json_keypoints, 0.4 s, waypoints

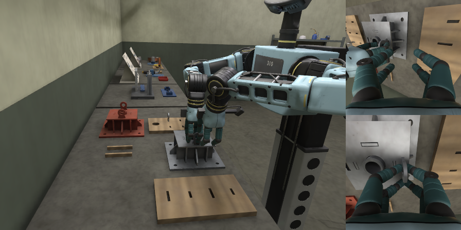R 407 59 109, 2 5 -100, 2 100 5, 0, tips 19 -8 129, 19 8 130, -19 7 129, -19 -3 129. L 391 172 180, -1 -44 -90, 1 90 -44, 40, tips 19 28 131, 19 -28 131, -19 -28 131, -19 28 132. Base. Camera 607 815 498, -14 -93 -35, -99 14 3
{"right": {"points": [404.5, 52.5, 228.7, 407.1, 48.7, 108.4, 407.4, 68.7, 109.4], "thumb": [18.6, -7.5, 129.5], "index": [18.6, 8.0, 130.5], "middle": [-18.6, 7.3, 128.9], "ring": [-18.6, -2.5, 128.8]}, "left": {"points": [391.6, 224.8, 287.8, 391.1, 199.3, 166.8, 390.4, 145.5, 192.9], "thumb": [18.7, 28.2, 130.7], "index": [18.6, -27.8, 130.9], "middle": [-18.6, -27.9, 130.9], "ring": [-18.6, 28.2, 131.5]}, "base": [0.0, 0.0, 0.000]}

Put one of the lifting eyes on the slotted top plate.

{"right": {"points": [404.8, 52.2, 223.2, 407.2, 48.4, 102.9, 407.5, 68.4, 103.9], "thumb": [18.6, 10.5, 119.5], "index": [18.6, -24.4, 108.0], "middle": [-18.6, -19.7, 110.6], "ring": [-18.6, 23.5, 109.7]}, "left": {"points": [391.7, 224.5, 287.8, 391.2, 199.1, 166.8, 390.5, 145.5, 192.7], "index": [18.6, -27.6, 130.9], "middle": [-18.6, -27.6, 130.8], "ring": [-18.6, 27.9, 131.5]}, "base": [0.1, 0.0, 0.000]}
